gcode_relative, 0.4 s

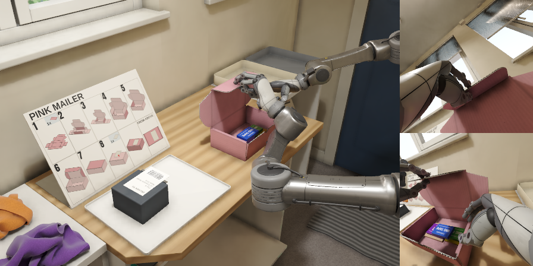R 693 -138 896, 9 75 -66, 100 -4 9, 40, tips 14 23 134, 25 79 135, 7 79 135, -10 44 72. L 752 -14 1024, 98 -9 -15, -15 1 -99, 2, tips 17 -41 134, 27 -58 135, 3 -59 134, -11 -46 60. Base. Camera 169 1100 1591, 48 -71 -52, -83 -56 0

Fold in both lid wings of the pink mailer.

T1 G91 G1 X0.0 Y0.0 Z0.0 A0.0 B0.0 C0.0 S46.2
T2 G91 G1 X-6.0 Y1.3 Z16.5 A0.5 B3.8 C0.4 S29.6
T2 M100 (thumb) -2.3 13.2 0.2
T2 M100 (index) -1.0 -16.7 -0.4
T2 M100 (middle) 1.5 -16.9 1.6
T2 M100 (ring) 0.0 2.9 7.6
